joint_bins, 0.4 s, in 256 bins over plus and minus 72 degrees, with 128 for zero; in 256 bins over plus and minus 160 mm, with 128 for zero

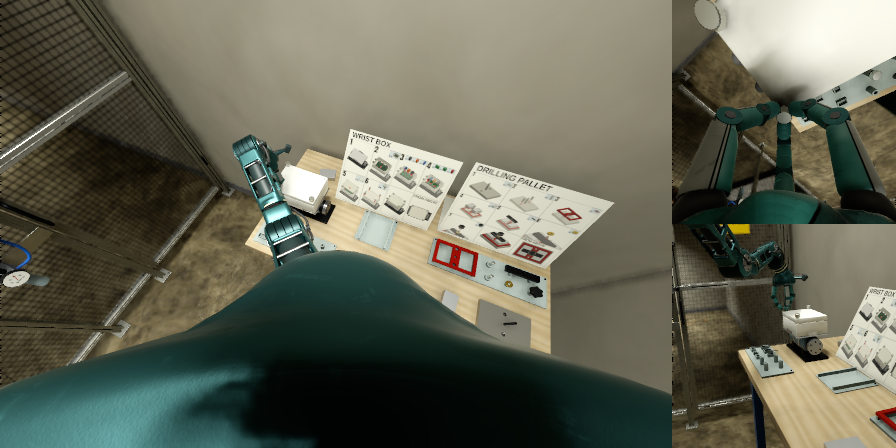R joints -28 40 65 -15 -69 -157, 601 242 180, 0 0 -100, -100 -9 0, 14, tips 0 -15 151, 13 8 152, -14 8 152. Torso joints 826. Base. Camera 93 1 853, 45 1 -89, 1 -100 0

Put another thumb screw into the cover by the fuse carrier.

122 137 109 97 113 186 0 128 128 128 128 128 128 128 128 128 128 128 128 128
